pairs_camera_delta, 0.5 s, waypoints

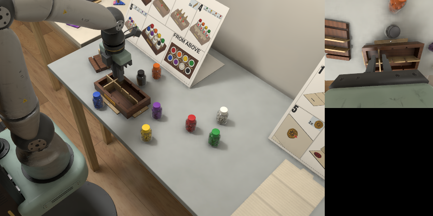R -153 -112 1097, -2 65 76, 69 56 -46, 18. Base. Camera 1624, 1 -64 -76

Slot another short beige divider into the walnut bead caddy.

position x=-25 y=-64 z=-5 rotation rx=+0.6 ry=-18.5 rz=-22.3 | base forward=+0 left=+0 turn_left=+0.0
